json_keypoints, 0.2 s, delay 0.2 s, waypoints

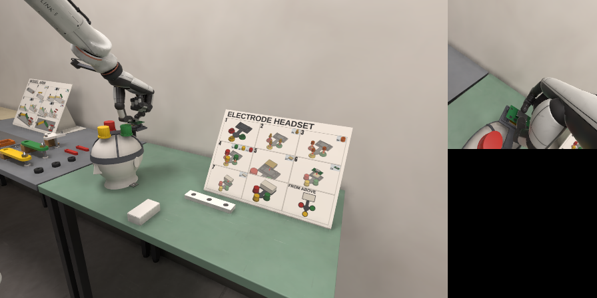R 718 158 970, 6 1 -100, 100 -2 6, 3, tips 24 49 154, 26 83 157, 9 63 90, -15 60 81, -31 59 73. Base. Camera 81 -528 1210, 84 42 -36, 46 -89 4
{"arm": {"points": [711.5, 157.5, 1089.5, 706.9, 158.7, 969.0, 730.0, 158.3, 970.4], "thumb": [24.3, 48.7, 154.3], "index": [25.9, 83.0, 156.8], "middle": [9.4, 63.4, 89.8], "ring": [-14.6, 60.2, 80.8], "little": [-30.8, 58.9, 73.1]}, "base": [0.0, 0.0, 0.000]}

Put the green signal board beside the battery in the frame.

{"arm": {"points": [712.7, 157.3, 1088.2, 709.0, 158.4, 967.9, 729.0, 158.1, 968.9], "thumb": [25.2, 51.7, 152.6], "index": [26.2, 80.0, 154.7], "middle": [9.4, 63.0, 90.5], "ring": [-14.5, 59.8, 80.8], "little": [-30.1, 58.9, 73.0]}, "base": [-0.1, 0.1, 0.000]}
